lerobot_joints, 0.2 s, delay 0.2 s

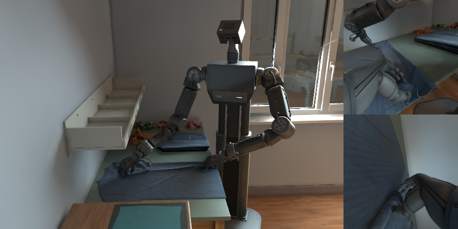R joints 13 16 12 69 -29 -67 28, 452 -509 33, -36 -33 -87, 71 -70 -3, 37, tips 12 15 104, 17 64 106, 3 64 105, -10 64 102, -23 66 92. L joints 48 21 -114 93 83 -17 -8, 216 -78 27, -47 -17 -86, -23 97 -7, 37, tips 13 -14 104, 18 -64 105, 3 -63 105, -10 -64 102, -23 -65 92. Torso joints 831. Base. Camera 1798 249 867, -90 -32 -31, -33 94 -2
{"right_j1.pos": 12.7, "right_j2.pos": 16.4, "right_j3.pos": 11.7, "right_j4.pos": 68.5, "right_j5.pos": -29.0, "right_j6.pos": -66.6, "right_j7.pos": 28.4, "right_grip.pos": 46, "right_thumb_x.pos": 12.3, "right_thumb_y.pos": 14.5, "right_thumb_z.pos": 104.3, "right_index_x.pos": 17.4, "right_index_y.pos": 64.0, "right_index_z.pos": 105.7, "right_middle_x.pos": 3.4, "right_middle_y.pos": 64.2, "right_middle_z.pos": 105.3, "right_ring_x.pos": -10.3, "right_ring_y.pos": 64.1, "right_ring_z.pos": 102.1, "right_little_x.pos": -23.1, "right_little_y.pos": 65.5, "right_little_z.pos": 91.6, "left_j1.pos": 48.4, "left_j2.pos": 20.9, "left_j3.pos": -113.6, "left_j4.pos": 93.4, "left_j5.pos": 83.4, "left_j6.pos": -16.6, "left_j7.pos": -8.4, "left_grip.pos": 46, "left_thumb_x.pos": 12.7, "left_thumb_y.pos": -14.3, "left_thumb_z.pos": 104.3, "left_index_x.pos": 17.9, "left_index_y.pos": -64.3, "left_index_z.pos": 105.2, "left_middle_x.pos": 3.4, "left_middle_y.pos": -63.4, "left_middle_z.pos": 105.3, "left_ring_x.pos": -10.2, "left_ring_y.pos": -63.9, "left_ring_z.pos": 102.0, "left_little_x.pos": -23.3, "left_little_y.pos": -65.2, "left_little_z.pos": 91.7, "t1.pos": 831.2, "forward.pos": 0.0, "left.pos": 0.0, "turn_left.pos": 0.0}

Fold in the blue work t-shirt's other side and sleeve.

{"right_j1.pos": 13.5, "right_j2.pos": 16.3, "right_j3.pos": 11.5, "right_j4.pos": 67.9, "right_j5.pos": -29.2, "right_j6.pos": -66.7, "right_j7.pos": 28.4, "right_grip.pos": 45, "right_thumb_x.pos": 12.3, "right_thumb_y.pos": 14.8, "right_thumb_z.pos": 104.3, "right_index_x.pos": 17.5, "right_index_y.pos": 64.5, "right_index_z.pos": 105.6, "right_middle_x.pos": 3.5, "right_middle_y.pos": 63.7, "right_middle_z.pos": 105.3, "right_ring_x.pos": -10.3, "right_ring_y.pos": 64.5, "right_ring_z.pos": 102.0, "right_little_x.pos": -22.9, "right_little_y.pos": 65.7, "right_little_z.pos": 91.6, "left_j1.pos": 49.0, "left_j2.pos": 21.1, "left_j3.pos": -113.6, "left_j4.pos": 94.0, "left_j5.pos": 80.4, "left_j6.pos": -16.8, "left_j7.pos": -5.9, "left_grip.pos": 45, "left_thumb_x.pos": 12.6, "left_thumb_y.pos": -14.5, "left_thumb_z.pos": 104.3, "left_index_x.pos": 18.1, "left_index_y.pos": -64.0, "left_index_z.pos": 105.6, "left_middle_x.pos": 3.6, "left_middle_y.pos": -63.4, "left_middle_z.pos": 105.1, "left_ring_x.pos": -10.0, "left_ring_y.pos": -64.4, "left_ring_z.pos": 101.9, "left_little_x.pos": -23.5, "left_little_y.pos": -65.3, "left_little_z.pos": 92.0, "t1.pos": 831.2, "forward.pos": 0.1, "left.pos": -0.1, "turn_left.pos": 0.0}
